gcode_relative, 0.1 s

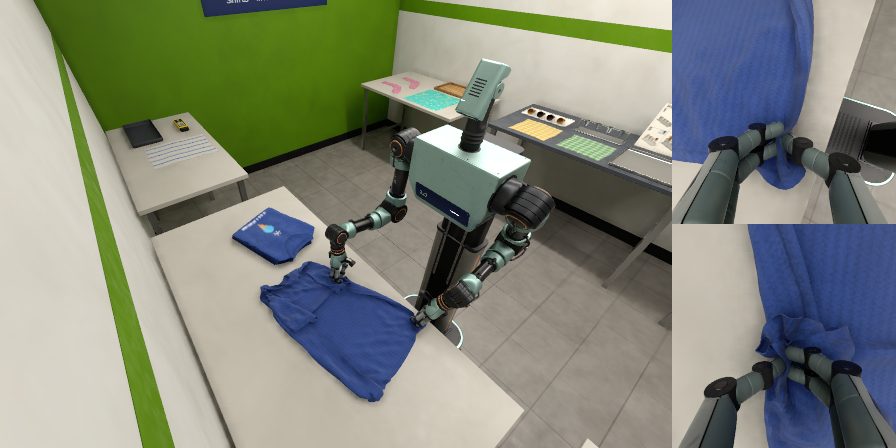R 397 -210 820, 3 16 -99, 94 34 8, 0, tips 0 -7 142, 12 9 145, -12 9 144. L 276 124 819, 31 -38 -87, -92 -34 -18, 0, tips 0 4 141, 12 -8 145, -12 -9 144. Base. Camera 907 470 1895, -44 -61 -67, -81 59 0

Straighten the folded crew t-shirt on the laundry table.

T1 G91 G1 X0.9 Y0.6 Z6.0 A0.5 B-0.4 C0.0 S0.0
T2 G91 G1 X2.0 Y0.9 Z5.9 A-0.2 B-0.1 C0.0 S0.0
